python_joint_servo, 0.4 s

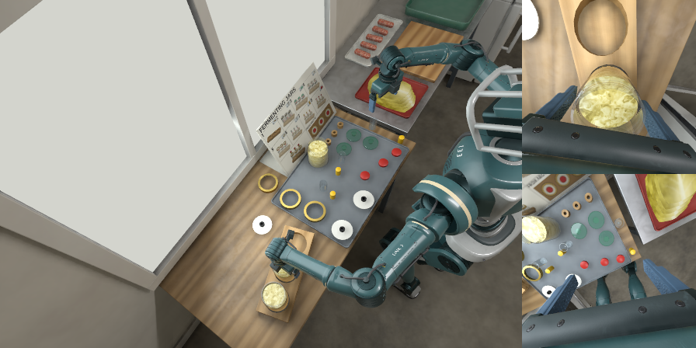R joints 95 13 -73 82 -88 109 -110, 470 -18 312, 0 0 -100, 0 -100 0, 110. L joints 77 100 -94 81 -85 74 -97, 284 651 105, 0 0 -100, -98 -21 0, 102. Torso joints 395. Base. Camera -50 750 1400, 47 -18 -87, -60 -78 -16
right.servo_j([1.660, 0.220, -1.271, 1.426, -1.528, 1.899, -1.915])
right.gripper.move(0.110)
left.servo_j([1.349, 1.738, -1.645, 1.417, -1.485, 1.289, -1.696])
left.gripper.move(0.102)
torso.move(0.395)
base.move(0.000, 0.000, 0.000)

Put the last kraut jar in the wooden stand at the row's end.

left.servo_j([1.383, 1.761, -1.507, 1.450, -1.519, 1.456, -1.674])
left.gripper.move(0.106)
